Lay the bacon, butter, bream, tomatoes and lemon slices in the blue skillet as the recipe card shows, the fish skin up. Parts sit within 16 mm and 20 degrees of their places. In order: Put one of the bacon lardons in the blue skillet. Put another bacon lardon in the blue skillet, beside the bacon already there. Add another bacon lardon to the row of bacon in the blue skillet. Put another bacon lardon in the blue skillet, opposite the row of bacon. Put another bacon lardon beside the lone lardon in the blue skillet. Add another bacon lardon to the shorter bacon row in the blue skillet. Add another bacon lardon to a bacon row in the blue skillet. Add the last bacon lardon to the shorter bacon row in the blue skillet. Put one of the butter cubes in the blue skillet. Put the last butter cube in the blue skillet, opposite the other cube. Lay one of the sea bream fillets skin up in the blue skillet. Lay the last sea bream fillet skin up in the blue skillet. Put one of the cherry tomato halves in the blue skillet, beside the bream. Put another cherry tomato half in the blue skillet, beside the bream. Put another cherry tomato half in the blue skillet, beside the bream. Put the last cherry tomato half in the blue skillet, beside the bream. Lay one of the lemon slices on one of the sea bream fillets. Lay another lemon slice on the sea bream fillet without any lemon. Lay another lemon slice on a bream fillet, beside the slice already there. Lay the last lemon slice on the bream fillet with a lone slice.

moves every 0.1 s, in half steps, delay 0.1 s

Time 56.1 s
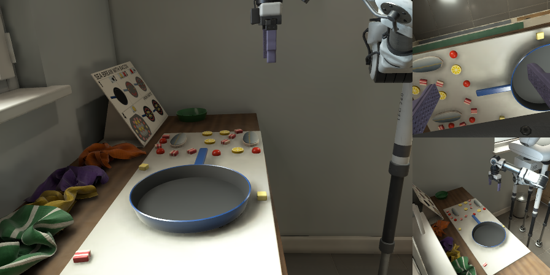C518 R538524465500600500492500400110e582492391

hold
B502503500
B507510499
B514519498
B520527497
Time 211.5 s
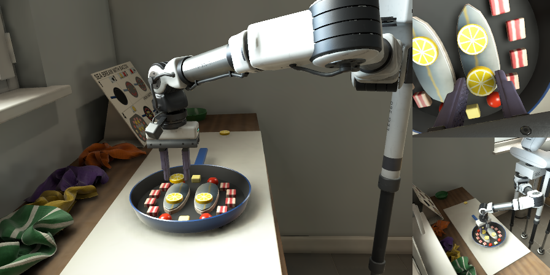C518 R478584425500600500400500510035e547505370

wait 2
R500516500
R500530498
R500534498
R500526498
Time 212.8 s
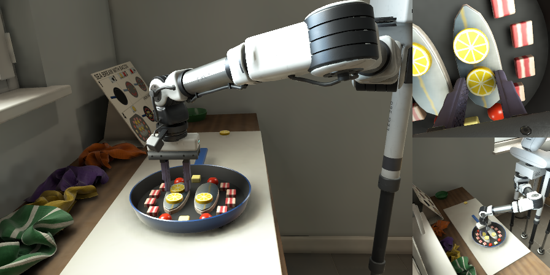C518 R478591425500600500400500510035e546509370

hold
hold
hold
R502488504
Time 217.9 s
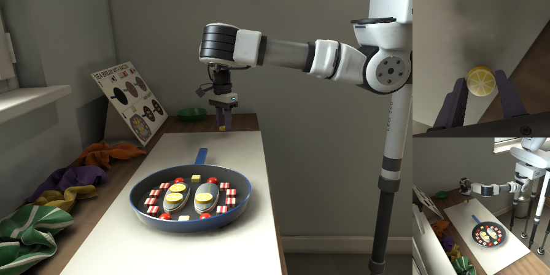C518 R510587536500600500439500580035e508510448

R484464385500474500500
R485472373500474500500e517474376
R485478369498474500500
R485484369498472498500
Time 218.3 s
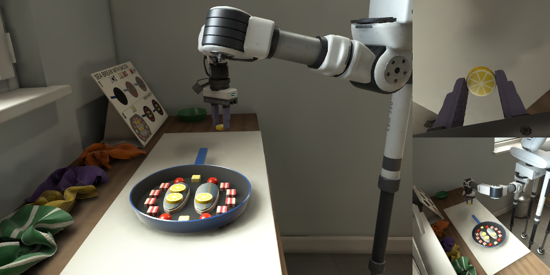C518 R507581511499600500426499567035e512504423

R483486369500472498500
R481488369500472498500
R480492367498472500500
R482496367498474500500
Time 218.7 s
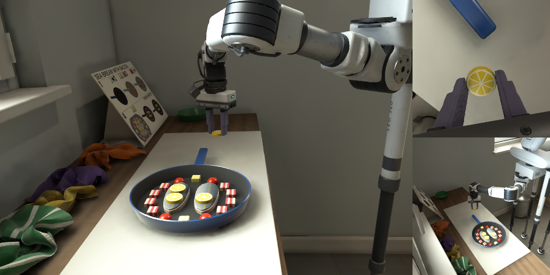C518 R503579484500600500414500551035e523499398

R482498367500474500500
R483500369500472500500e580502407
R483502369498472500500
R483504369498474498500
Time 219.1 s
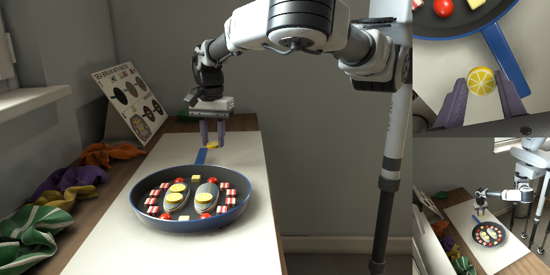C518 R499579457500600500406499533035e540499378

R482508367500474498500
R483512375500474500500
R487516393498478500500
R489518419498482500500
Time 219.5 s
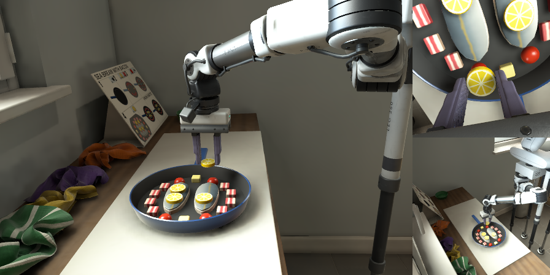C518 R496581431500600500401500516035e555500367

R493522444500488500500
R495518468500492500500
hold
hold
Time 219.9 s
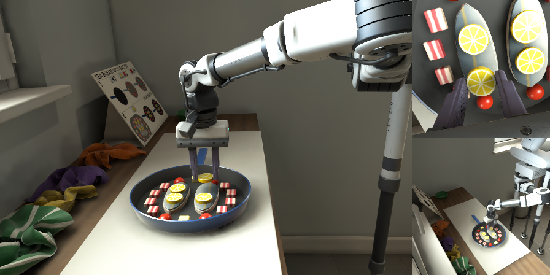C518 R495584423500600500400500509035e559501364

R500500500
hold
R500508500
R500522502
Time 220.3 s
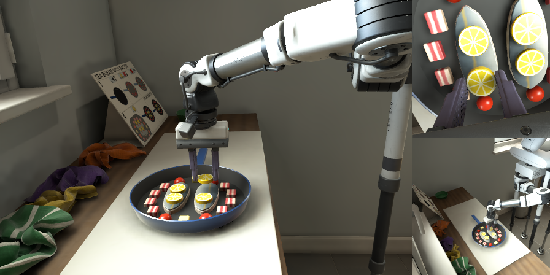C518 R495585423500600500400500509035e559501364

R500530502
R500530500
R500522500
hold
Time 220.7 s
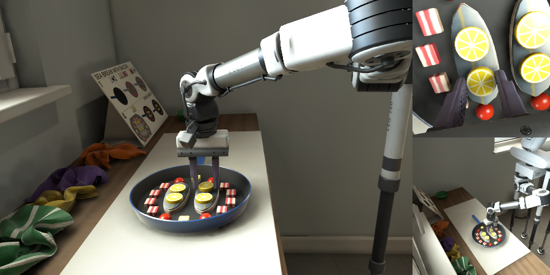C518 R495590424500600500400500509035e558504364

hold
hold
R500500500500500500518
hold
hold
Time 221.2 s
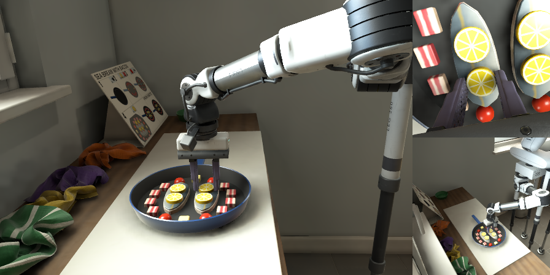C518 R495591424500600500400500509044e557504364

hold
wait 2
R500494500
R500484500e504500498
R500474498
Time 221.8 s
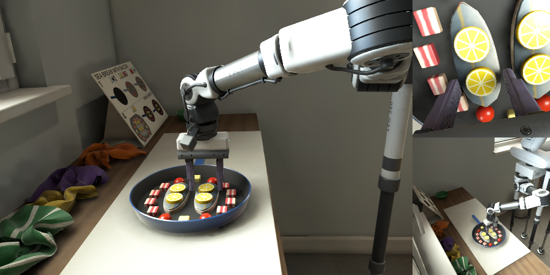C518 R495590424500600500400500509053e558504364

R500468498
R498472500
hold
hold
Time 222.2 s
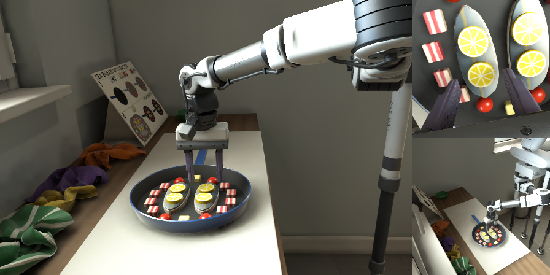C518 R495584423500600500400500509053e559502364

R500500500
hold
R500484498500500500540
R499460494500500500540e512488499
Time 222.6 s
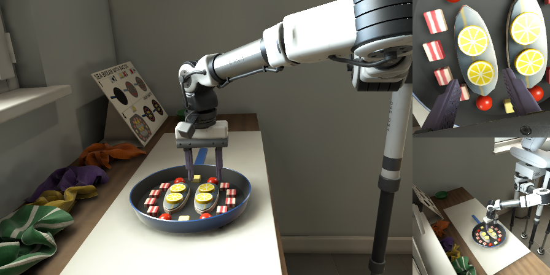C518 R495583423500600500400500509053e559502364

R494432482500500500540e521502490
R489414463500500500540e529500487
R481408443500500500540e533484491
R476408428500500500540e530478495
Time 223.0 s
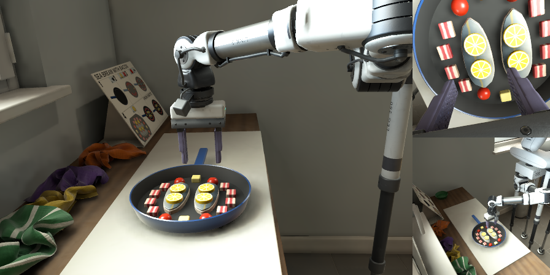C518 R492567416500600500400500509077e565500362

R473414416500500500533e521506490
R472420408e515514491
R472432410e510502497
R475444420e506490501
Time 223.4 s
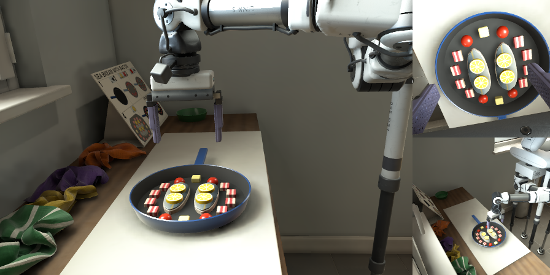C518 R487550399500600501400500510110e569500361

R478458436
R484472451
R489484471
R495494486
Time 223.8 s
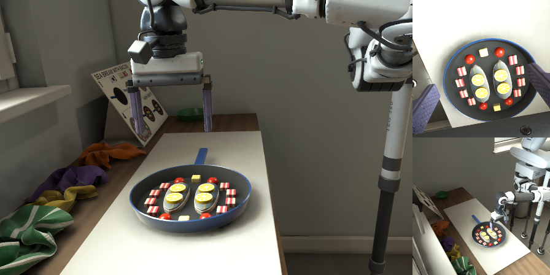C518 R483543388500600501400500509110e569499361

hold
R500500500
hold
hold
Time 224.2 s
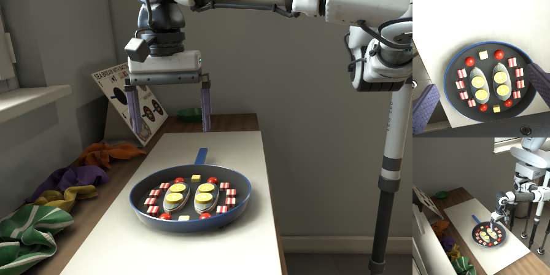C518 R483543388500600500400500509110e569498362

hold
hold
hold
hold
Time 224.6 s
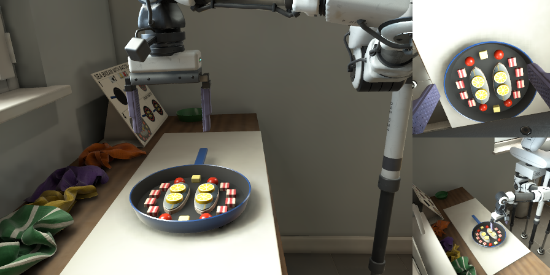C518 R483543388500600500400500509110e569498362

done
